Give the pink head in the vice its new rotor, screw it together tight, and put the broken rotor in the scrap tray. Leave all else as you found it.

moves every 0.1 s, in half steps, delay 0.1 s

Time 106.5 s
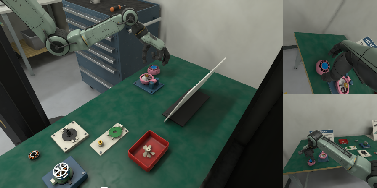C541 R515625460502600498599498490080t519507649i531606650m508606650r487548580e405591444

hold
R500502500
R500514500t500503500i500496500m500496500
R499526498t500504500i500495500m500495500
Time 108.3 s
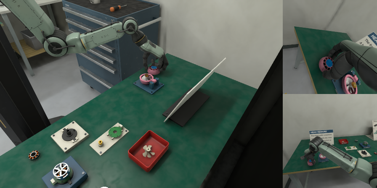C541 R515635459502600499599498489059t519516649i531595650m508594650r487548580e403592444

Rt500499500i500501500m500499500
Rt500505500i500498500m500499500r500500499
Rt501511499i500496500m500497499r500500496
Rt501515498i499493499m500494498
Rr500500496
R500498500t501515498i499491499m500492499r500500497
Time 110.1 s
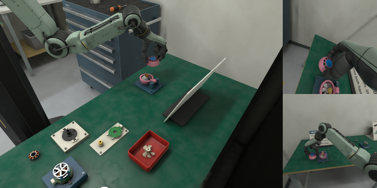C541 R514617453502600500585498552055t519518649i531592650m508592650r487552567e410589436

R486498460501440502500
R484500461501440502500
R484500461501440502500
R484500461501440502500
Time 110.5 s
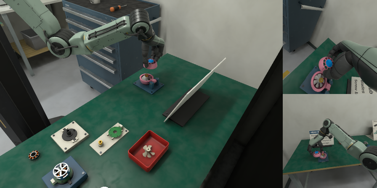C541 R511616444502600501553498585055t519518649i531592650m508592650r487552567e417584429

R485502458501440502500
R486504460501444502500
R489512470499454503500
R492522480499466503500
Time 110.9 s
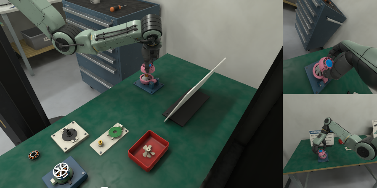C541 R509617436502600503510497599055t519518649i531592650m508592650r487552567e427577423

R494524489499482503500
R498522496498494501500
hold
hold
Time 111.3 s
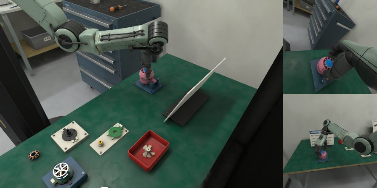C541 R508622433500600502493498600055t519518649i531592650m508592650r487552567e430574422

hold
hold
R500502500
R501506502
R501510502
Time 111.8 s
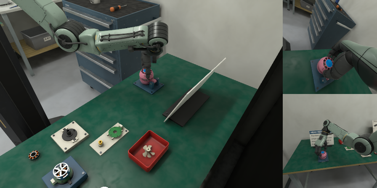C541 R508622433500600502493498600055t519518649i531592650m508592650r487552567e430574422

R500510500
R500508500
R498508501
R498506501
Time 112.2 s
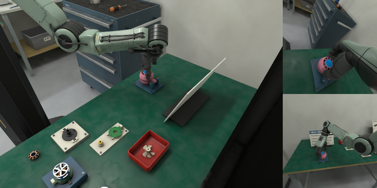C541 R508624434500600502493498600055t519518649i531592650m508592650r487552567e430574422

R500500500
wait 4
Rt502515498m500493498
hold
R497500499500514500500t502519497i499490498m499491497
